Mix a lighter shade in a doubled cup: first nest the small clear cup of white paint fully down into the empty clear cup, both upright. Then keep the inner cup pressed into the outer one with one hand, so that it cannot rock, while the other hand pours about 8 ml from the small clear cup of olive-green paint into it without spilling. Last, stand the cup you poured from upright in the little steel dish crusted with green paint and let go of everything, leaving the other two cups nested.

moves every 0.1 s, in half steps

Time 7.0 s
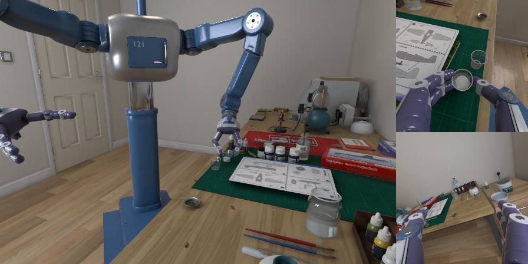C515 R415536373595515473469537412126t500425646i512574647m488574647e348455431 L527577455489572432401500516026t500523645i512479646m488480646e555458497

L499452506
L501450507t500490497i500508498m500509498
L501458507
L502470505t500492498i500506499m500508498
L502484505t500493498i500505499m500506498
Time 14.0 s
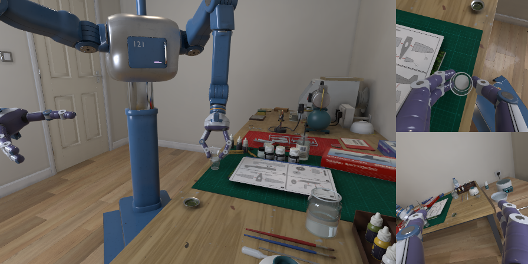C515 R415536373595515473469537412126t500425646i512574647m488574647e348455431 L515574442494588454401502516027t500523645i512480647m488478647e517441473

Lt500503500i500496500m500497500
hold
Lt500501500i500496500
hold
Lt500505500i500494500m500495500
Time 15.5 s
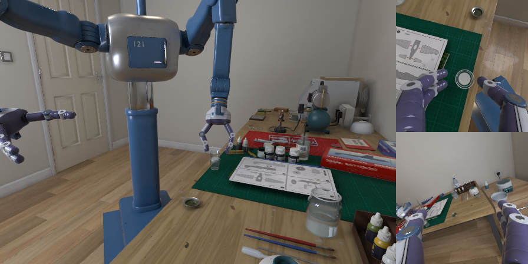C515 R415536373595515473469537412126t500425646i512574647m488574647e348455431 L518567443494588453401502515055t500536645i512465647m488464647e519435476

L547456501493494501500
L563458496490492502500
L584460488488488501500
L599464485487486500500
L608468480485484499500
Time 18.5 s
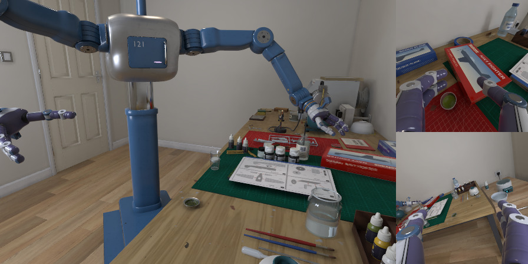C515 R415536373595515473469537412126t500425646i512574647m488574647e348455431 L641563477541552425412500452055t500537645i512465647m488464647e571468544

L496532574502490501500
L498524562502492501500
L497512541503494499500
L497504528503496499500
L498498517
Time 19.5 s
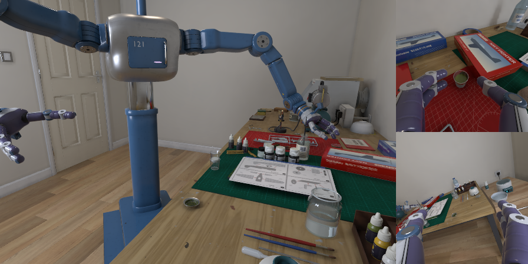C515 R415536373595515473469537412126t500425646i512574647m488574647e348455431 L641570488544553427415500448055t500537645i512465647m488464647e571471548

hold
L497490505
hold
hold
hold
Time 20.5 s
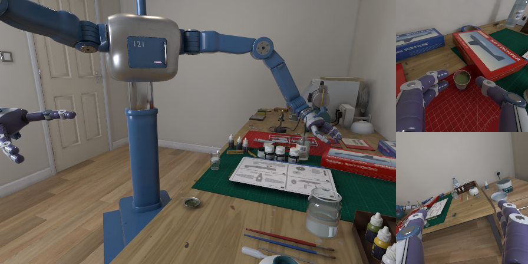C515 R415536373595515473469537412126t500425646i512574647m488574647e348455431 L643574486541553426413500451050t500534645i512467646m488467646e571477538

L505530485500506500500i500502500m500502500
L503522490t500497500i500503500m500503500
L500514496t500500501i500501500m500501500
L498506499t500497500i500503500m500503500
L497502501t500500501i500499500m500501500
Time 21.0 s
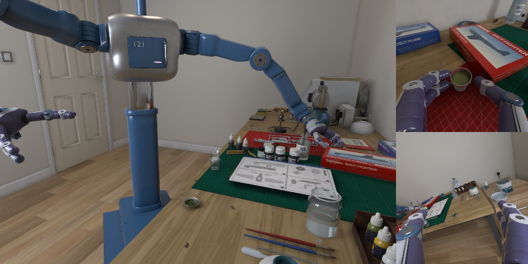C515 R415536373595515473469537412126t500425646i512574647m488574647e348455431 L645581483539553425411499454044t500531646i512470647m488470647e568488530

Lt500500499i500499500m500500501
Lt500501500i500499500m500499500
hold
Lt500499500m500501499
Lt500496499i500503499m500504499
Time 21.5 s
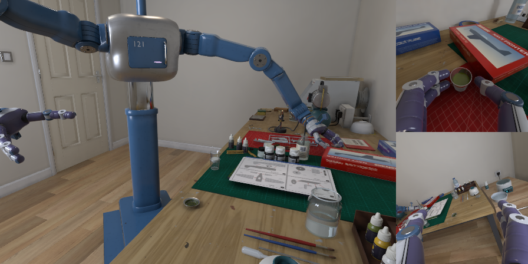C515 R415536373595515473469537412126t500425646i512574647m488574647e348455431 L645581483539553425412499453044t500531645i512469647m488470646e568488530

Lt500499500i500501500m500501500
Lt500496499i500504499m500503499
Lt500497500i500504500m500503500
Li500502500m500502500
Lt500499501i500502501m500502501
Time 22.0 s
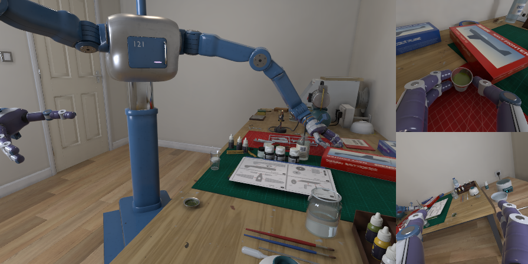C515 R415536373595515473469537412126t500425646i512574647m488574647e348455431 L645581483539553425412499453036t500527645i512473646m488474646e568488530

Lt500497500i500502500m500502500
Lt500498500i500503500m500502500
Lt500497499m500502499
Lt500493498i500506499m500505499
Lt500488497i500509498m500509498
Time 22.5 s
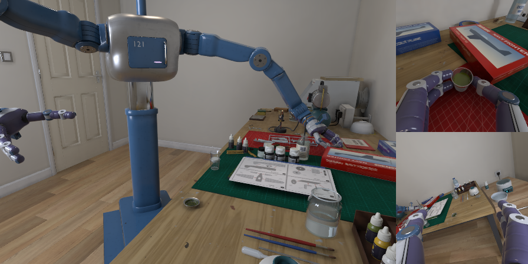C515 R415536373595515473469537412126t500425646i512574647m488574647e348455431 L645581483539553425412499453029t500523644i512476646m488478646e568488530

hold
Li500510497
Lt500490497i500511497m500507498
hold
hold
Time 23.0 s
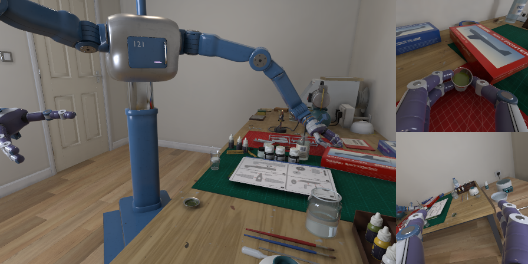C515 R415536373595515473469537412126t500425646i512574647m488574647e348455431 L645581483539553425412499453027t500522645i512477646m488479645e568488530

hold
hold
hold
hold
hold
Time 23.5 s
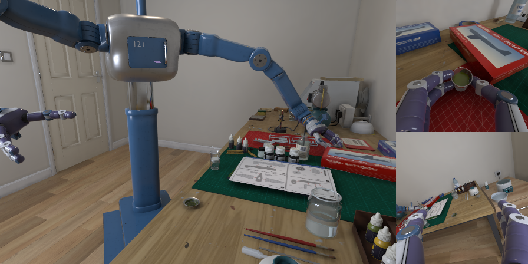C515 R415536373595515473469537412126t500425646i512574647m488574647e348455431 L645581483539553425412499453027t500522645i512477646m488479645e568488530

R494490504e540504478 L496486504e491518482
R494476504e540490478 L496472504e491504482
R494458504e538474479 L497454505e491486482
R493444505e534462481 L496442504e494470486
R493436505e530456484 L496434504e496460487
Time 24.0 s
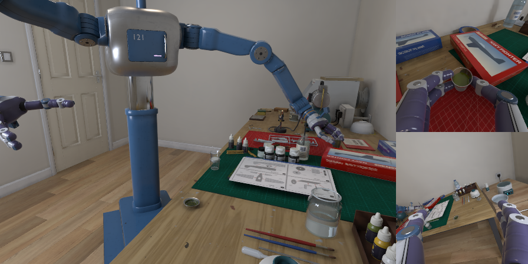C515 R415528374595515473469537412126t500425646i512574647m488574647e347449431 L645572483539553425411499454027t500522645i512477646m488479645e569481530

R494442504e534458481 L496438504e495464484
R492452503e541466476 L496450507e491480482
R494454504e544468475 L497452505e490482479
R494452504e544466475 L496450503e490480479
R494458504e547470472 L496454504e489486477
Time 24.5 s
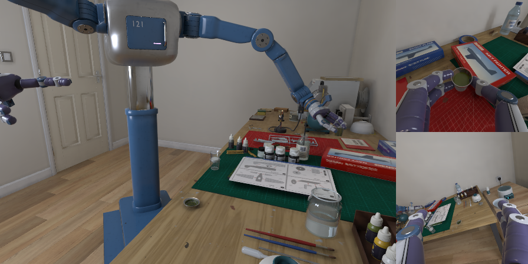C515 R415515373595515473469537412126t500425646i512574647m488574647e346436432 L645560483539553425411499453027t500522645i512477646m488479645e569468531

R493472505e552482468 L495470506e486506475
R494486504 L496484504
hold
hold
hold
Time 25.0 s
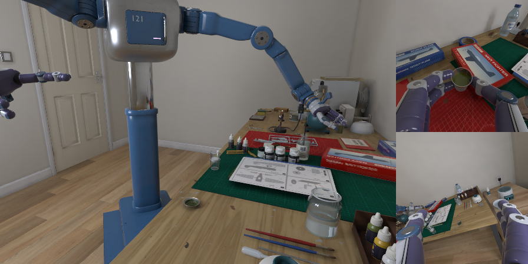C515 R415513373595515473469537412126t500425646i512574647m488574647e348432431 L645558483539553425412499453027t500522645i512477646m488479645e568465530

hold
hold
hold
hold
R501500507499498502500t500501500i500499500m500499500 L488494505
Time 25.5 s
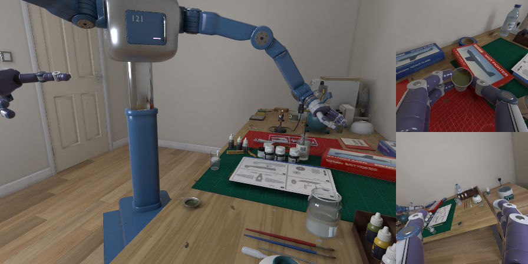C515 R415513373595515473469537412126t500425646i512574647m488574647e348432431 L645558483539553425412499453027t500522645i512477646m488479645e568465530

R507504513498496504500t500502500 L480492508
R521510521496490504500t500505502i500496501m500496501 L469492509
R531516527495486506500t500504500i500496500m500496500 L459494511
R546524534491482509500t500505501i500496501m500496501 L443496512502500501500
R554530540490478511500t500512503i500491503m500491503 L433496513
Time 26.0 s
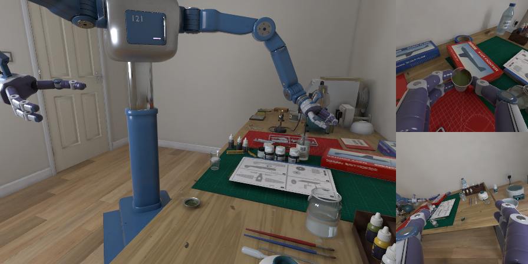C515 R423517378597518482477532408121t500431646i512569647m488569647e355433427 L636558484540554425412500453027t500522645i512477646m488479645e570457534

R565536548489474513500t500502499i500497499m500497499 L419494513
R574540553487470513500t500505498i500493498m500493498 L410494515502502501500
R578540555487468513500t500499499i500501499m500501499 L409492517502506501500
R576540554487468513500t500499499i500500499m500500499 L411490516502508501500
R578540555484470514500t500501499i500496499m500496499 L419490511502514501500
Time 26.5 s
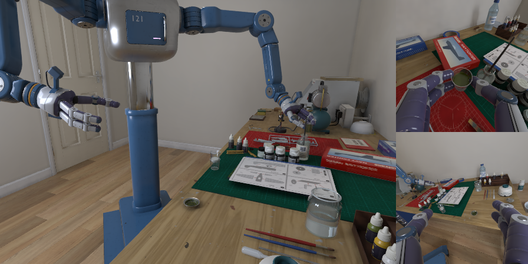C515 R442528391596528506500520402111t500436646i512564647m488564647e377436421 L614558486538555425411500455027t500522645i512477646m488479645e571449550

R577540556484470514500t500509499i500490499m500490499 L425490507502518501500
R579540557487468513500t500506500i500499500m500499500 L433490504500522500500
R578540555487468513500t500510501i500494501m500494501 L438490503499526502500
R579540553487470513500t500506500i500495500m500495500 L446490500499530502500
R580540554485470513500t500507500i500489500m500489500 L451490495500532500500
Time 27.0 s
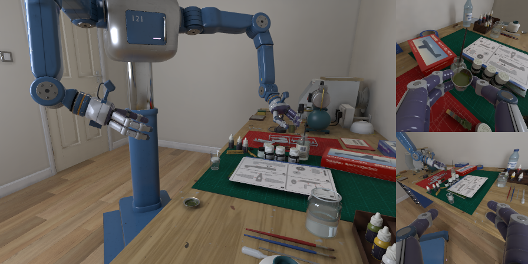C515 R465541406586542530529509405089t500447646i512553647m488553647e401439421 L595558484520555419403500476027t500522645i512477646m488479645e570450559

R580538556485468513500t500506499i500490499m500490499 L452488494500534500500
R577538556487470513500t500506500i500491500m500491500 L453490495502534501500
R579538557487470513500t500506500i500495500m500495500 L452488494502534501500
R577536556487472512500t500506500i500495500m500495500 L452488494502532501500
R572532552489476508500t500507500i500495500m500495500 L451488491499532502500
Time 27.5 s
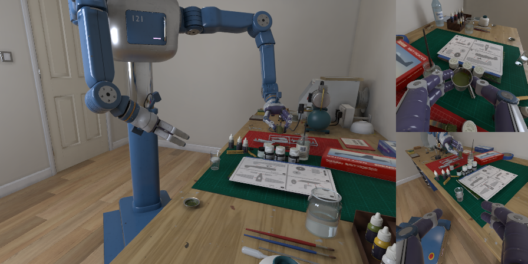C515 R485552420570555545553503415069t500456646i512543647m488543647e424445429 L583558480495555417400500505027t500522645i512477646m488479645e571449555

R568534552490480506500t500507500i500495500m500495500 L449490490500530500500
R563532552493486505500t500504500i500495500m500495500 L444490487500528500500
R559530552496490504500t500502499i500497500m500497500 L440490486502526501500
R550524547t500511498i500491499m500491499 L437490484502522501500
R544520542498498499500t500503500i500498500m500498500 L433490482500520500500
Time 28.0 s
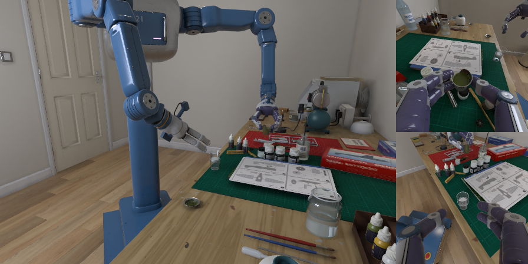C515 R501560431562560550561502421051t500466645i512534646m488534646e437453437 L567558475476555420404499528027t500522645i512477646m488479645e571447547

R534516535t500508499i500493499m500493499 L428490482500516500500
R526512529t500497501i500501501m500501501 L427490481500512500500
R516506521 L426492478500510500500
R509502518 L424492478500510500500
R503498513 L422492477502512501500
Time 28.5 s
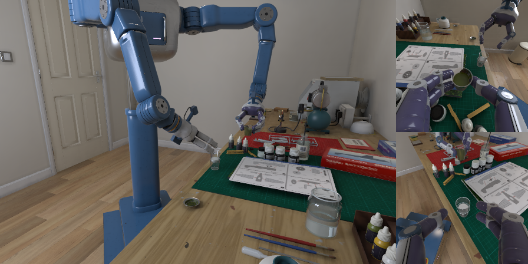C515 R506564435562560550561502421052t500465646i512534647m488534647e440458440 L549557469469555423407500537027t500522645i512477646m488479645e571445535

R500494509 L420490476500510500500
L420492476500510500500
L424494478501510498500
L434492480500510500500
L443492485500508500500
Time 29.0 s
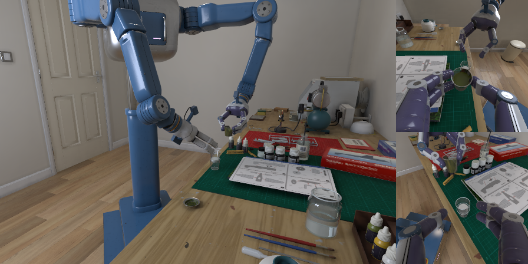C515 R507564435563560550561501421053t500464646i512534647m488534647e440458441 L528555462461555426411499546027t500522645i512477646m488479645e566444516

L452494489500506500500
L462494492500504500500
L476496495
L484496496500502500500
hold
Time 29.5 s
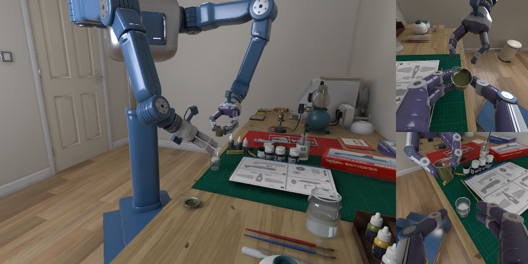C515 R507564435563560550561501421053t500464646i512534647m488534647e440458441 L520555459459556428413499549027t500522645i512477646m488479645e562443505

L496496504
L499498506
hold
hold
hold
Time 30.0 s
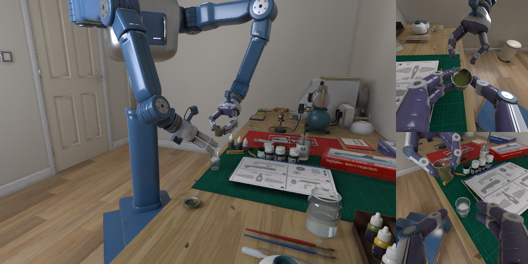C515 R507564435563560550561501421053t500464646i512534647m488534647e440458441 L520555459459556428413499549027t500522645i512477646m488479645e562443505

L502498505
R497492510
L501498507
L501498507
hold
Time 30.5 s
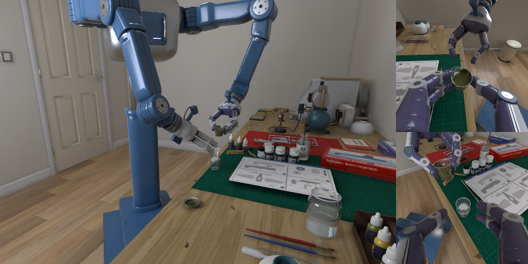C515 R507564436563560550561501421053t500464646i512534647m488534647e440457441 L520555459459556428413499549027t500522645i512477646m488479645e562443505

hold
hold
hold
hold
hold
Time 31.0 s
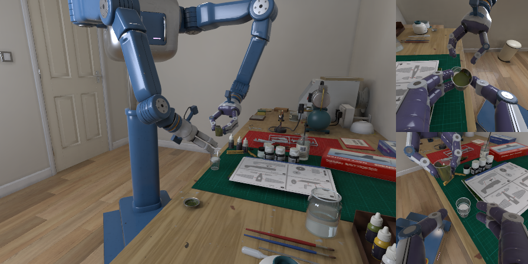C515 R506564436563560550561501421053t500464646i512534647m488534647e440457441 L520555459459556428413499549027t500522645i512477646m488479645e562443506

hold
R502500510
R506506514t500501500i500499500m500499500
R514514521t500505499i500496499m500496499
R521520524t500501500i500499500m500499500
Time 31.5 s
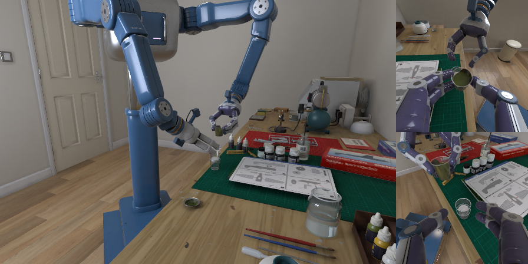C515 R509567437562560550561502421049t500467645i512533647m488533647e441460441 L520555459459556428413499549027t500522645i512477646m488479645e562443505

R523524525t500505499i500496499m500496499
R520522523t500501500i500499500m500499500
R512516520
R506510519
R502504514
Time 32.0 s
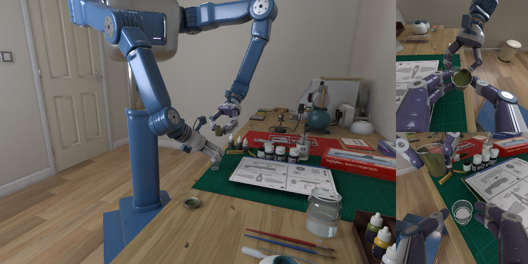C515 R513573440562560550561502421046t500468645i512531647m488531647e441469445 L520555459459556428413499549027t500522645i512477646m488479645e562443505

R500498513
hold
hold
hold
hold
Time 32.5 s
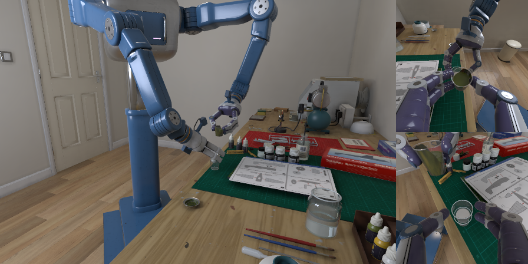C515 R514574441562560550561502421046t500468645i512531647m488531647e441470445 L520555459459556428413499549027t500522645i512477646m488479645e562443505

Rt500504500i500497500m500497500
Rt500502500
Rt500506499i500495499m500495499
Rt500503500i500496500m500496500
Rt500504500i500497500m500497500
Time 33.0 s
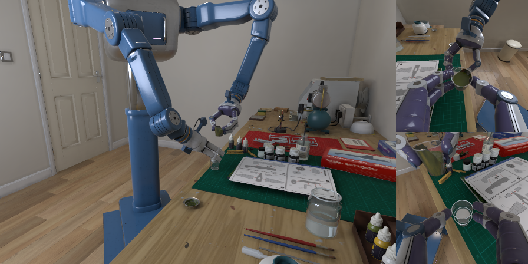C515 R514574441562560550561502421036t500473645i512527646m488527646e441470445 L520555459459556428413499549027t500522645i512477646m488479645e562443505

Rt500500501
Rt500505499i500496499m500496499
Rt500499500i500501500m500501500
Rt500504499i500497500m500497500
Rt500508498i500494499m500494499
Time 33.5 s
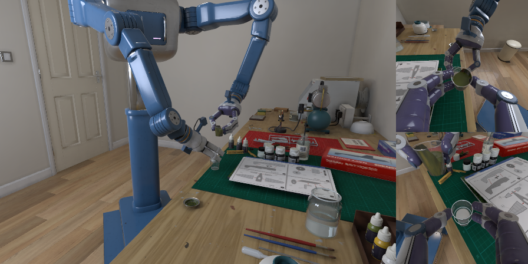C515 R514574441562560550561502421032t500476645i512525646m488524646e441470445 L520555459459556428413499549027t500522645i512477646m488479645e562443505

Rt500514496i500489498m500490498
Rt500513496i500489497m500491497
Rt500513496i500488497
Rt500514495i500486496m500490497
hold
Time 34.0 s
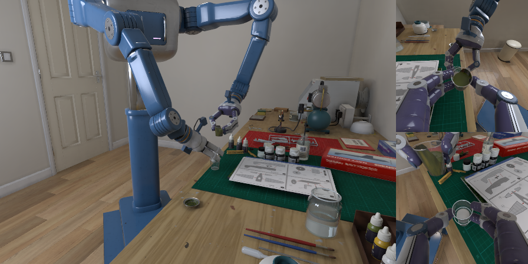C515 R514574441562560550561502421026t500479644i512523646m488521645e441470445 L520555459459556428413499549027t500522645i512477646m488479645e562443505

R497492510
Rt500514495
R496492509
R496494509
hold
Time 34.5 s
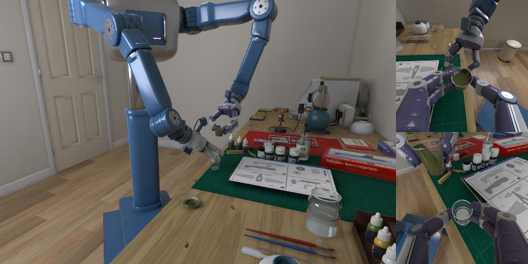C515 R514574441563560550561501421026t500479644i512523646m488521645e441471445 L520555459459556428413499549027t500522645i512477646m488479645e562443505

hold
R495494511
hold
hold
hold
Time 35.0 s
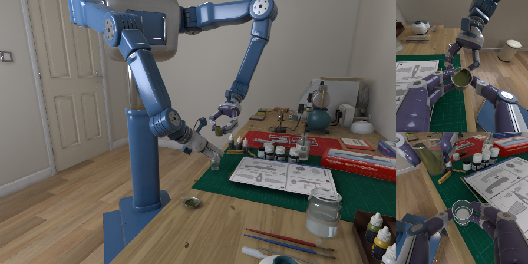C515 R514574441563560550561501421026t500479644i512523646m488521645e441471445 L520555459459556428413499549027t500522645i512477646m488479645e562443505

hold
L499502502503500499500
L498504499507500499500
L495510493512500499500
L495514488516500499500
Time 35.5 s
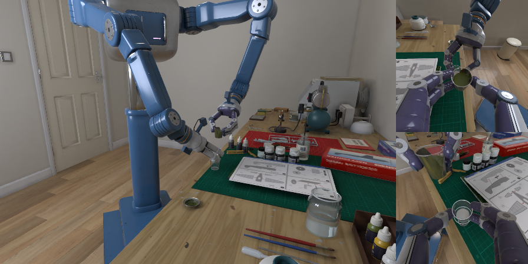C515 R514574441563560550561501421026t500479644i512523646m488521645e441471445 L520556458459559430413498549027t500522645i512477646m488479645e560442503

L491520487523500498500
L490522484526500497500
L489522481527500496500
L489520481529500496500
L490516484530500499500
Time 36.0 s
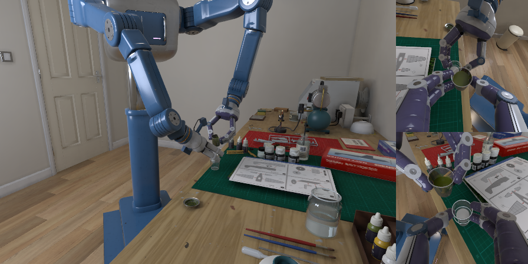C515 R514574441563560550561501421026t500479644i512523646m488521645e441471445 L517563453460575447413487547027t500522645i512477646m488479645e550438489

L493512487530500499500
R496494512 L494506490528500498500
L494502495528500498500
L495500497526500497500
L495500497523500498500
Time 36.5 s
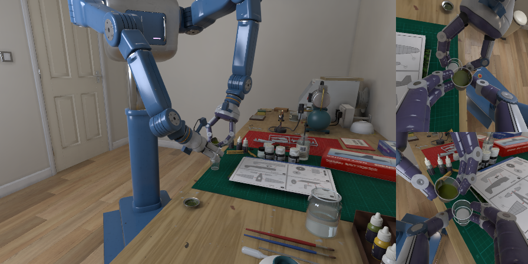C515 R514574441563560550561501421026t500479644i512523646m488521645e441471445 L516564450462586467413477543027t500522645i512477646m488479645e540433481

L495500497521500499500
L496500500518500500500
L496500504514500498500
L496500504512500499500
L496500504512500499500
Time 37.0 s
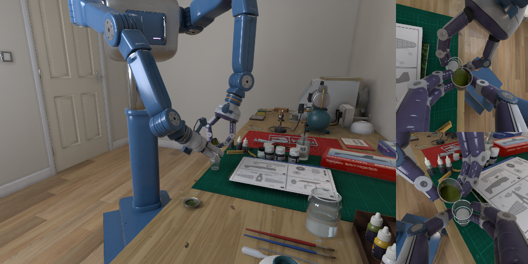C515 R514574441563560549561501421026t500479644i512523646m488521645e441471445 L516565450462590480412472539027t500522645i512477646m488479645e535431478

L496500504512500499500
L495500502510500498500
L495500502509500500500
L495500502511500501500
L496498504512500499500
